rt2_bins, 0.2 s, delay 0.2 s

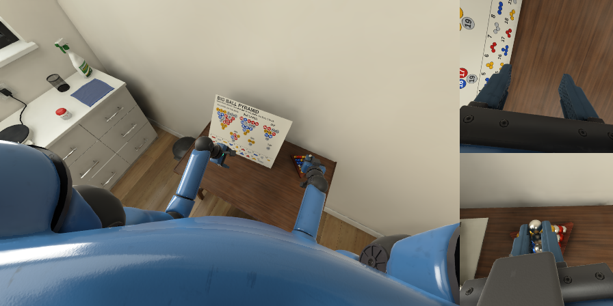R 542 -347 116, 83 -14 -54, -17 -99 0, 18. L 472 72 119, 21 -42 -88, -92 22 -32, 68. Base. Head 9 62. Camera 94 10 903, 47 7 -88, 15 -99 0

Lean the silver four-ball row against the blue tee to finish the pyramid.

0 127 128 124 126 128 128 255 128 128 128 128 128 128 71 128 128 128 128 128
